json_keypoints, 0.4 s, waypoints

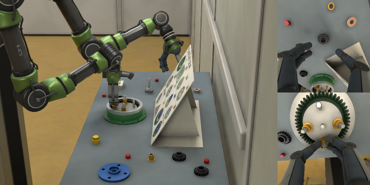R 349 133 69, 0 0 -100, 8 -100 0, 7, tips 0 -13 146, 12 11 146, -12 12 147. L 560 409 108, 0 0 -100, 82 -58 0, 59, tips 0 39 146, 12 -37 147, -12 -37 146. Base. Camera 748 -1570 852, -16 91 -39, 99 16 -2
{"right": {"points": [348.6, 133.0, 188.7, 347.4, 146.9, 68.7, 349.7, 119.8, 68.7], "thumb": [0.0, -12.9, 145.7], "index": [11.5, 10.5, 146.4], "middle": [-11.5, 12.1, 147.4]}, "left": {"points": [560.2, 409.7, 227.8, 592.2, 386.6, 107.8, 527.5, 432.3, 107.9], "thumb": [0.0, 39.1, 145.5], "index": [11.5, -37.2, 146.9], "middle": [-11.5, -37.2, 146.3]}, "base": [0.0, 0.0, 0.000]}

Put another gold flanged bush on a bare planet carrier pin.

{"right": {"points": [348.2, 132.9, 186.4, 347.5, 143.4, 66.5, 349.1, 123.4, 66.4], "thumb": [0.0, -8.9, 144.2], "index": [11.5, 7.0, 144.9], "middle": [-11.5, 6.6, 145.4]}, "left": {"points": [560.2, 409.7, 227.8, 592.5, 386.4, 107.8, 527.2, 432.5, 107.9], "thumb": [0.0, 39.5, 145.5], "index": [11.5, -36.8, 146.9], "middle": [-11.5, -36.9, 146.4]}, "base": [0.1, 0.1, 0.000]}
